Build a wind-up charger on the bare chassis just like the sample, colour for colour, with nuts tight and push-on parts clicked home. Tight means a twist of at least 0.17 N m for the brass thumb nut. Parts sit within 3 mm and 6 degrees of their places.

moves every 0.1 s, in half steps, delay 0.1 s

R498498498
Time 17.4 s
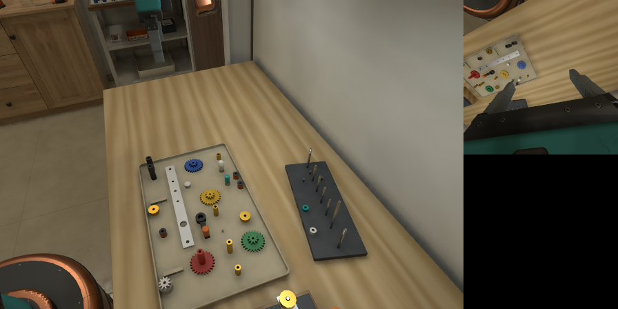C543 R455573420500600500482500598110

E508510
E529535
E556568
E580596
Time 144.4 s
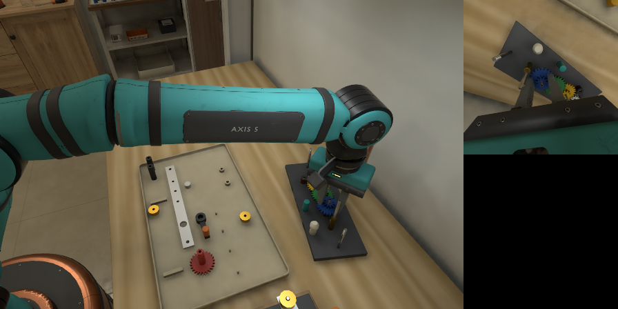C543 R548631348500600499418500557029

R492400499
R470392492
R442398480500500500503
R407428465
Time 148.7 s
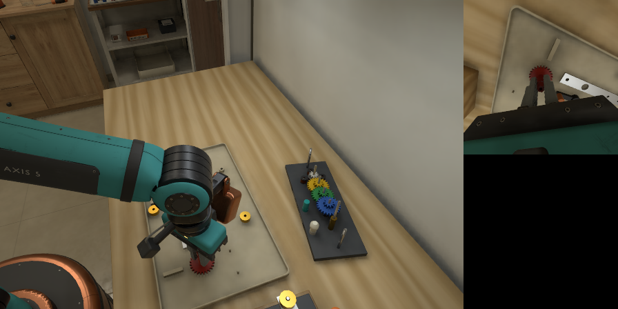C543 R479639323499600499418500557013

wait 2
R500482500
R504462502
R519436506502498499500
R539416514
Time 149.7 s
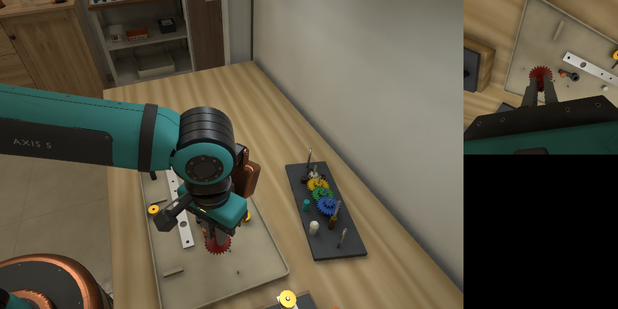C543 R491623326500600500417500556013

R628448531
R631454532500498500500
R633460529500498500500
R633460526
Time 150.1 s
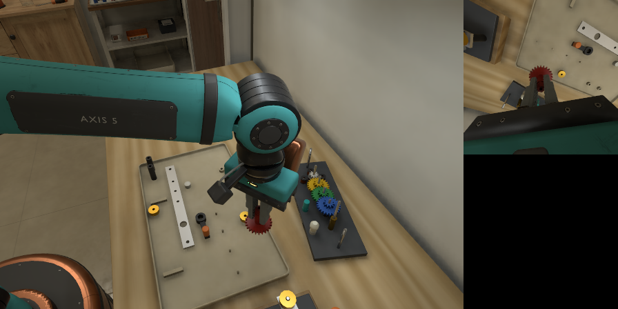C543 R511615331499600500417499556013

R637464528
R638468533499498498500
R633478534
R620490533
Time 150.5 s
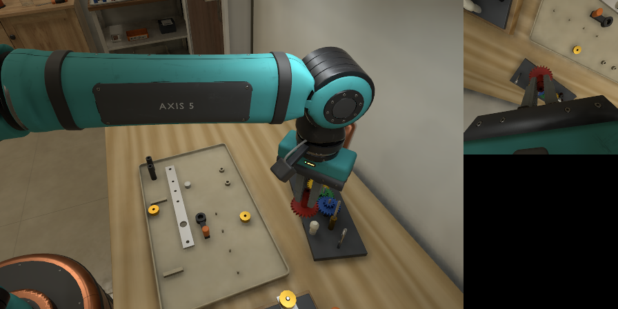C543 R533609335499600500416499555013

R592506523
R563520516
R533520507
hold
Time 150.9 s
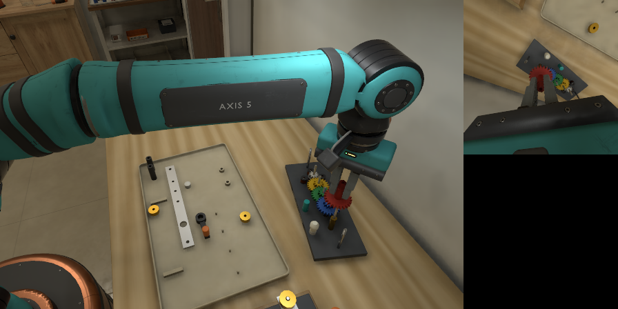C543 R548611339499600499416500555013

hold
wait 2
R499500503
R500500507
R500502507
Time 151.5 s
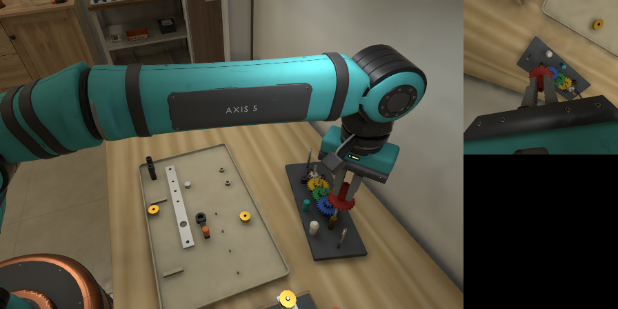C543 R549612339500600500416500555013

R499504506
R498508504
R497512502
hold
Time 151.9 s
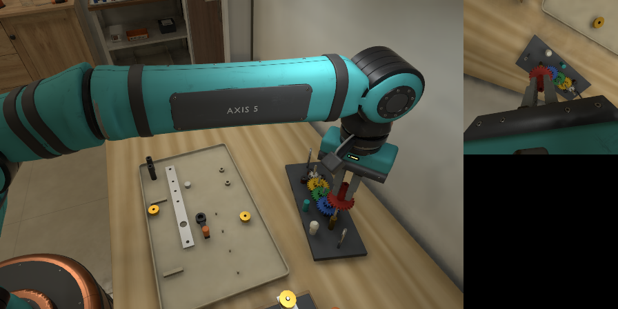C543 R549613340500600500416500555013

R498506501
hold
hold
hold
R497512499
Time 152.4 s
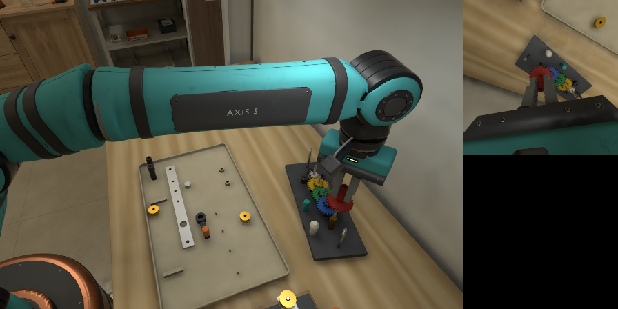C543 R549614340499600499416500555013

R496528498
R496544498
R493552497
R496548498
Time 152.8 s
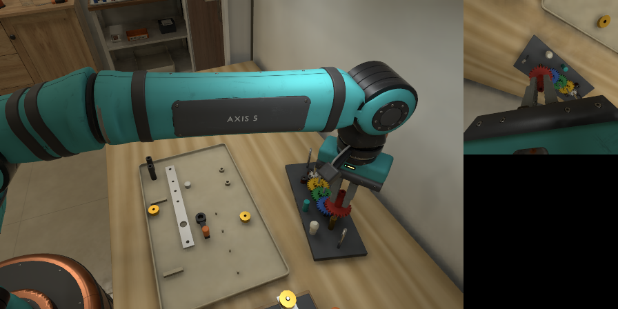C543 R549619340500600499416500555013

R496540498
R497530499
R496522501
R496514501
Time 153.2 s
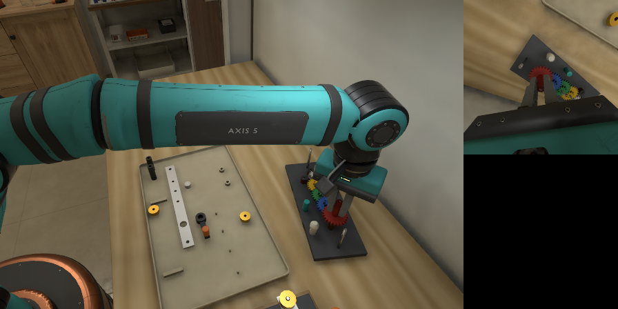C543 R549626340500600500416500555013

hold
R497500499
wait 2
R497498499500500500514
R497498499500500500507
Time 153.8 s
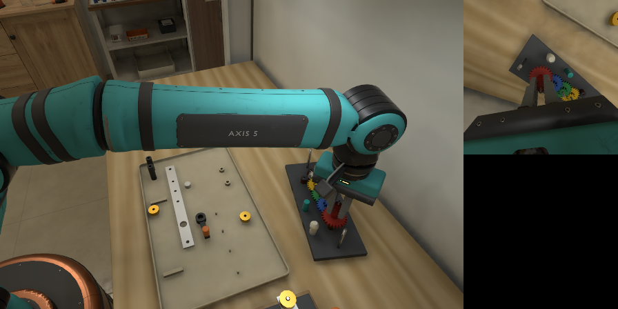C543 R549627340500600500416500555013

hold
hold
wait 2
R498480501
R497460499
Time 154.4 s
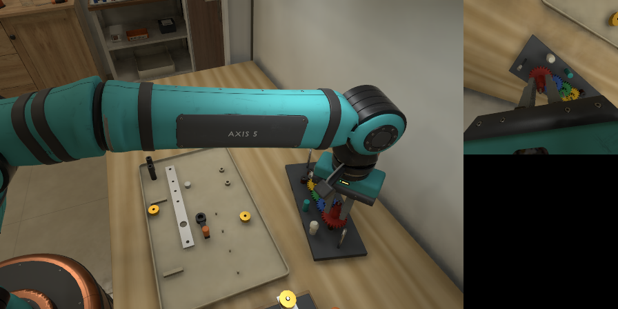C543 R549627340500600500416500555020

R494426499
R487404502
R455400515500498500500
R419416534
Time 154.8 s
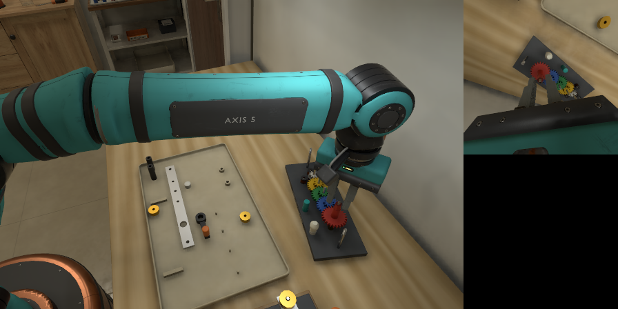C543 R548617340500600500416500555020

R387444547500494500500
R371470555500492500504
R363488557501492502500
R362498557501492502500
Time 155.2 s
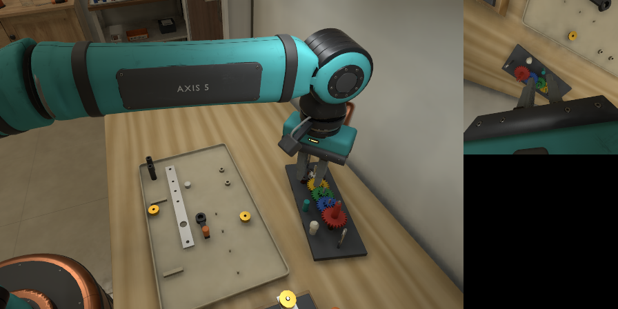C543 R531608347500600499415500552024

R362504558501490502500
R362508558500490500500
R358512558500490500500
R354516558500492500500
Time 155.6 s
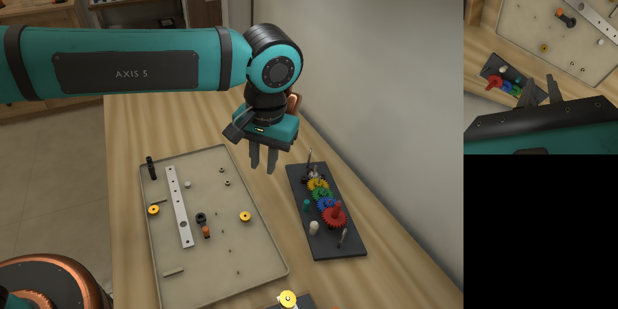C543 R507610357500600499412500547024

R354514553501492502503
R353512551501490502500
R356508552503490501495
R355508555502490499500
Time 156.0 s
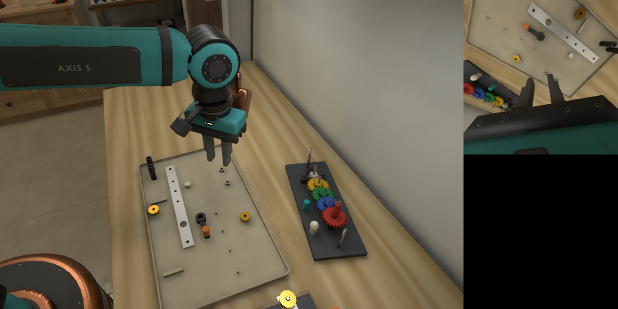C543 R486612365500600499410500543027

R356510556500490500500
R358514555501490502500
R365524555501492502500
R369534550503492501500
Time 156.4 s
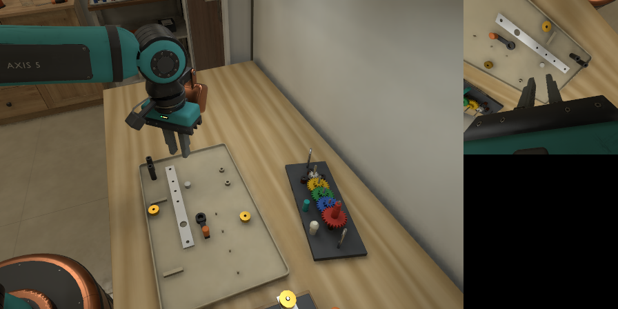C543 R461615375500600499407500537022

R384554545501492502500
R404568536
R437572526501496502500
R463564516
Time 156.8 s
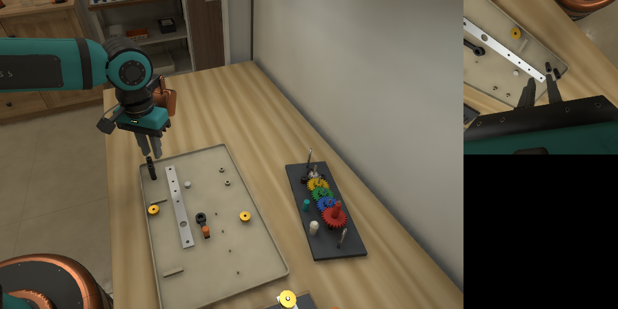C543 R446623381500600499406500534022

R481542507
hold
hold
hold
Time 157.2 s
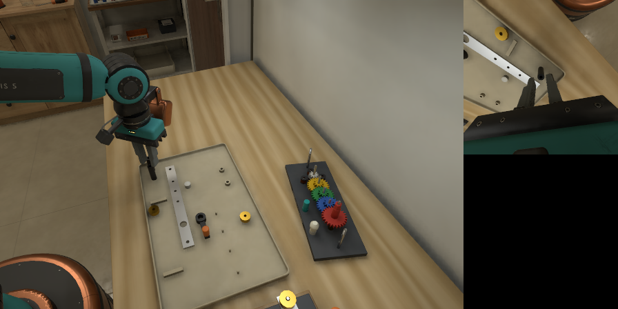C543 R443630383499600499406499534022

hold
R499510498
R499520498
R499530498
R497530499
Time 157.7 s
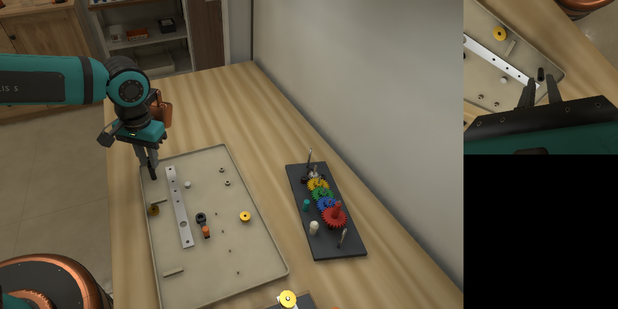C543 R443632383499600500406499534022

R496526499
R497518499
hold
hold
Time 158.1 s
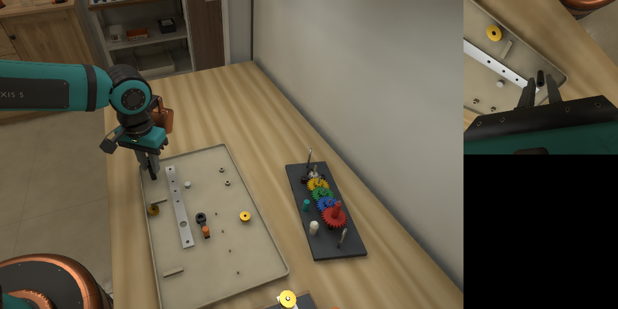C543 R443636383499600500406499534022

R497500499
R497498499500500500478
hold
hold
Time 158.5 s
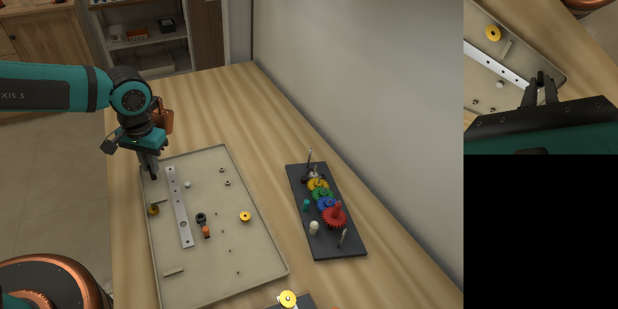C543 R443636383499600500406499534014

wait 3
R498480501
R500458500
R511432494
R528414483
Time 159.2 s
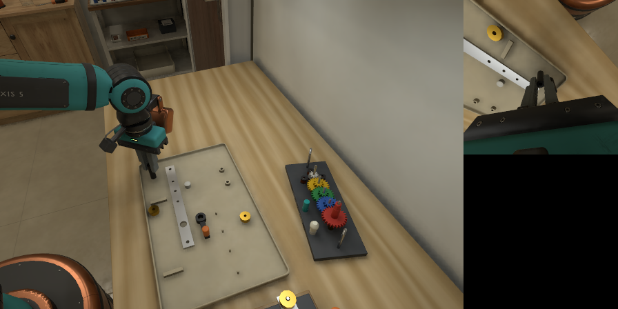C543 R443634383499600500406499534014

R555414465
R584422451
R607440438
R624456432499500498500
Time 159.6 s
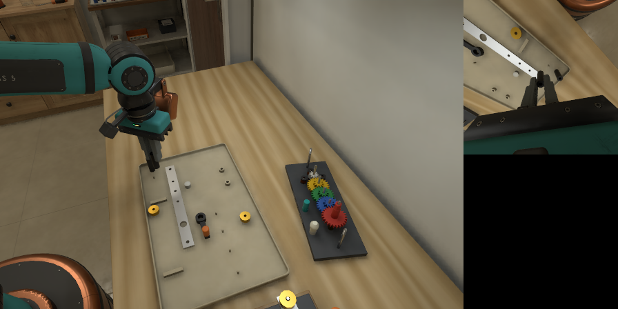C543 R450622379499600500406499534014

R632470429
R635480432
R632482431
R630482430
